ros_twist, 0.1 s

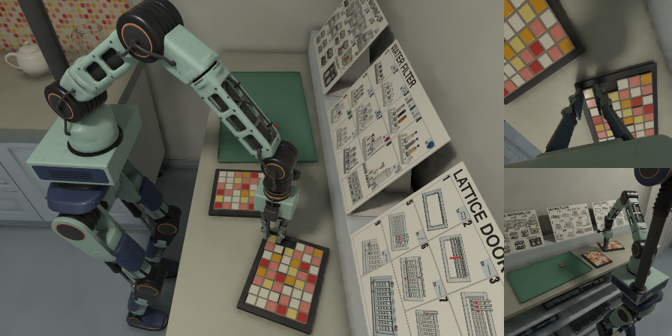R 543 -184 38, 1 0 -100, 96 -27 1, 24. Base. Camera 515 -697 835, -4 69 -73, 100 7 1

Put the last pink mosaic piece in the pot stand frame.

twist: {linear: {x: -0.003, y: -0.001, z: -0.001}, angular: {x: 0.00, y: 0.06, z: 0.00}}
gripper: {position: 0.039}
cmd_vel: {linear: {x: 0.000, y: 0.000}, angular: {z: 0.00}}
